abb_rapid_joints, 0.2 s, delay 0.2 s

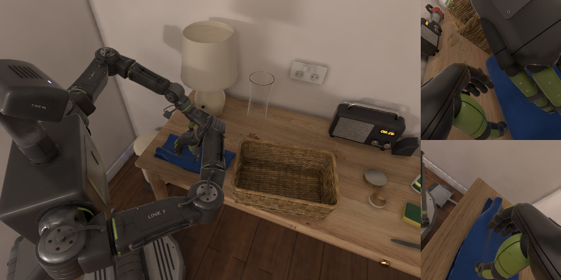R joints 80 -1 -88 66 117 -74 -74, 394 143 68, -3 4 -100, -71 70 4, 60, tips 15 9 124, 21 84 126, 4 85 125, -12 85 122, -27 87 109. L joints 101 63 -117 109 88 -33 2, 482 221 69, 3 -4 -100, -72 69 -4, 60, tips 15 -9 124, 21 -84 125, 4 -84 125, -13 -85 122, -28 -87 110. Torso joints 330. Camera 263 -506 863, 23 64 -73, 93 -36 -3
T_ROB_R: MoveAbsJ [79.8,-1.3,-87.7,66.2,117.2,-74.2,-73.9], vmax, fine, tool0;
T_ROB_R: g_MoveTo 60.2;
T_ROB_R: Set_thumb [14.6,9.2,124.0];
T_ROB_R: Set_index [20.8,84.3,125.6];
T_ROB_R: Set_middle [3.9,84.5,125.3];
T_ROB_R: Set_ring [-12.4,84.6,121.8];
T_ROB_R: Set_little [-27.5,86.8,109.5];
T_ROB_L: MoveAbsJ [101.2,62.8,-116.9,109.2,88.4,-32.8,1.9], vmax, fine, tool0;
T_ROB_L: g_MoveTo 59.8;
T_ROB_L: Set_thumb [14.9,-9.3,124.2];
T_ROB_L: Set_index [21.1,-84.3,125.4];
T_ROB_L: Set_middle [4.3,-83.9,124.9];
T_ROB_L: Set_ring [-12.7,-85.0,121.6];
T_ROB_L: Set_little [-27.8,-86.7,109.5];
Set_torso [330.3];

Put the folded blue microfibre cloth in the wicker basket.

T_ROB_R: MoveAbsJ [79.0,-0.9,-88.0,66.8,116.6,-73.6,-74.0], vmax, fine, tool0;
T_ROB_R: g_MoveTo 60.3;
T_ROB_R: Set_thumb [14.7,9.3,124.1];
T_ROB_R: Set_index [20.8,84.6,125.5];
T_ROB_R: Set_middle [4.0,84.8,125.2];
T_ROB_R: Set_ring [-12.3,84.8,121.8];
T_ROB_L: MoveAbsJ [100.3,62.6,-117.2,109.2,87.2,-32.0,2.7], vmax, fine, tool0;
T_ROB_L: g_MoveTo 60.1;
T_ROB_L: Set_thumb [15.0,-8.9,124.0];
T_ROB_L: Set_index [21.0,-84.5,125.4];
T_ROB_L: Set_middle [4.3,-84.0,124.9];
T_ROB_L: Set_ring [-12.7,-85.2,121.6];
T_ROB_L: Set_little [-27.4,-86.4,108.8];
